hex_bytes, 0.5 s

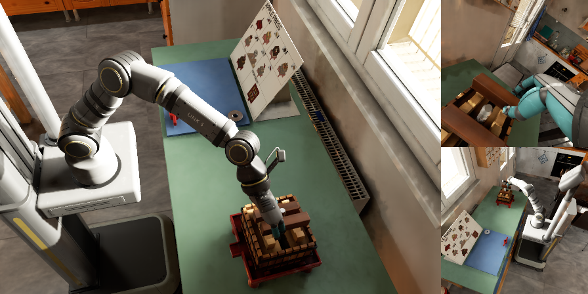R 138 750 368, 25 97 4, 26 -3 -97, 19, tips 13 23 104, 17 54 106, 3 55 105. Base. Camera 987, 1 78 63, 100 -1 0

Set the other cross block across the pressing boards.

7D57EC8EB800800800F29800800800800800800800800800800800800
